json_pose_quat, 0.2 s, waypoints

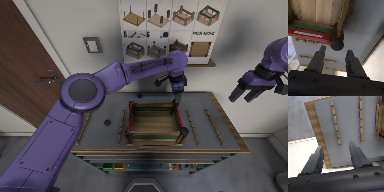R 431 -429 253, 0 0 -100, 2 100 0, 59. L 511 -184 185, 0 -26 -97, 100 -2 0, 48. Base. Camera 130 -2 591, 69 -1 -72, -1 -100 0
{"right": {"position": [0.431, -0.429, 0.253], "rotation": [0.002, -0.011, -1.000, -0.001], "gripper": 0.059}, "left": {"position": [0.511, -0.184, 0.185], "rotation": [0.093, 0.708, 0.695, -0.091], "gripper": 0.048}, "base": [0.000, 0.000, 0.000]}

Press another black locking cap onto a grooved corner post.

{"right": {"position": [0.431, -0.428, 0.253]}, "left": {"position": [0.507, -0.155, 0.184], "rotation": [0.086, 0.708, 0.695, -0.085]}}
